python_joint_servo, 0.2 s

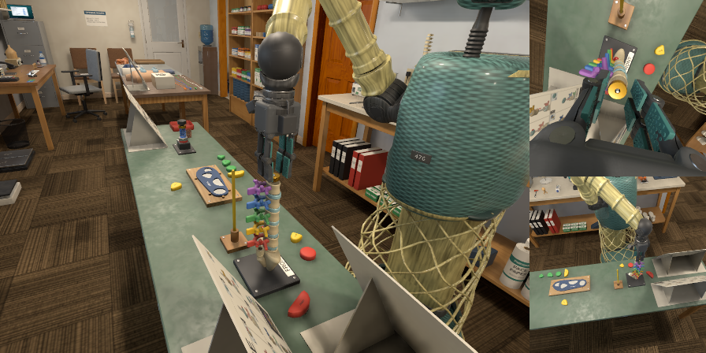R joints 147 17 31 105 145 57 140, 700 -94 1042, 0 0 -100, -99 16 0, 34. Torso joints 556. Base. Camera 1103 365 1316, -57 -70 -44, -78 62 3
arm.servo_j([2.568, 0.289, 0.535, 1.839, 2.529, 0.992, 2.442])
arm.gripper.move(0.034)
torso.move(0.556)
base.move(0.000, 0.000, 0.000)

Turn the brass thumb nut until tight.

arm.servo_j([2.514, 0.366, 0.630, 1.839, 2.412, 1.053, 2.080])
